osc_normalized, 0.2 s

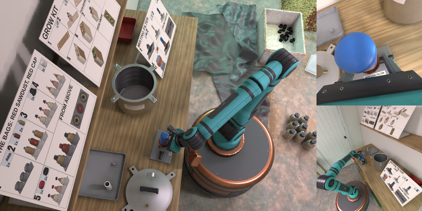R 342 385 78, 61 11 -78, 17 -98 0, 74. Base. Camera 136 876 1546, 20 -40 -89, -87 -49 2

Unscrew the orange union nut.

[0.000, 0.002, -0.001, 0.005, 0.010, -0.587, -0.34, 0.000, 0.000, 0.000]
